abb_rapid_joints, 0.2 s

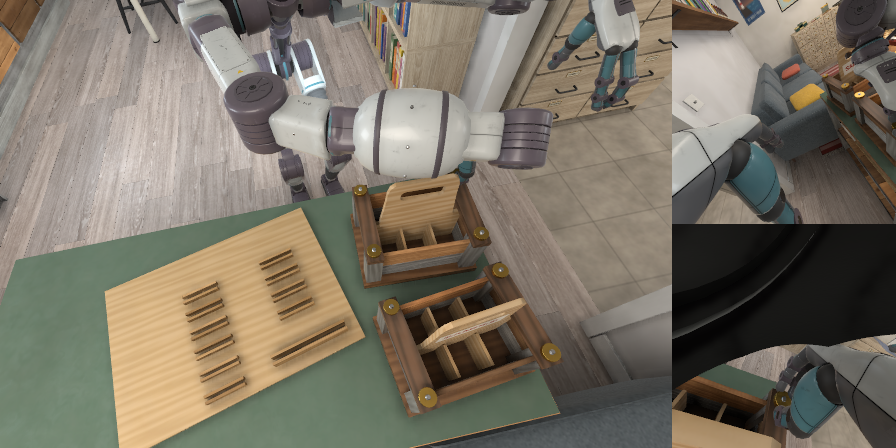R joints 129 -3 -88 56 128 -98 -95, 716 233 912, 0 0 -100, -93 38 0, 19, tips 21 39 152, 33 78 153, 8 77 153. L joints 83 72 -13 110 72 -93 24, 680 499 1045, 0 0 -100, -100 -1 0, 119, tips 21 14 152, 30 -130 154, 6 -130 154. Torso joints 281. Camera 1088 -155 1523, -49 11 -86, 34 94 -7
T_ROB_R: MoveAbsJ [128.8,-2.9,-88.0,56.1,128.0,-97.7,-95.1], vmax, fine, tool0;
T_ROB_R: g_MoveTo 18.5;
T_ROB_R: Set_thumb [21.0,38.6,152.0];
T_ROB_R: Set_index [33.4,78.2,153.4];
T_ROB_R: Set_middle [8.3,76.8,152.9];
T_ROB_L: MoveAbsJ [82.7,71.8,-13.3,110.5,71.6,-93.3,23.7], vmax, fine, tool0;
T_ROB_L: g_MoveTo 119.0;
T_ROB_L: Set_thumb [21.4,13.5,151.9];
T_ROB_L: Set_index [29.9,-129.6,153.6];
T_ROB_L: Set_middle [5.8,-130.1,154.5];
Set_torso [280.7];

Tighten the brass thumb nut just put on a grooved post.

T_ROB_R: MoveAbsJ [128.0,3.3,-86.8,65.4,127.0,-84.7,-76.6], vmax, fine, tool0;
T_ROB_R: g_MoveTo 2.9;
T_ROB_R: Set_thumb [26.0,68.6,141.0];
T_ROB_R: Set_index [31.4,64.2,149.4];
T_ROB_R: Set_middle [8.3,63.8,147.9];
T_ROB_L: MoveAbsJ [82.6,71.9,-13.2,110.5,71.7,-93.2,23.7], vmax, fine, tool0;
